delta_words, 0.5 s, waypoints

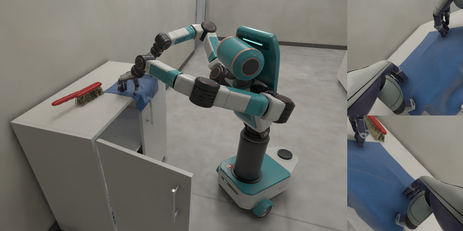R -166 535 1286, 0 100 0, -99 0 11, 48, tips 15 16 122, 21 79 123, 4 79 123, -12 79 120, -27 81 107. L -229 531 1065, -12 99 7, 84 14 -52, 49, tips 15 -14 122, 21 -78 123, 4 -79 123, -12 -79 120, -28 -80 107. Camera 1350, 0 54 84, 100 0 0

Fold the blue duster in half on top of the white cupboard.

R right 1 down 3 away 2 tipaway 0 open 1t500499501i500500500m500500500r500500500l500500500 L right 1 down 6 tipnear 3 tipright 6 close 13t500490499i500508500m500504500r500505500l501505501
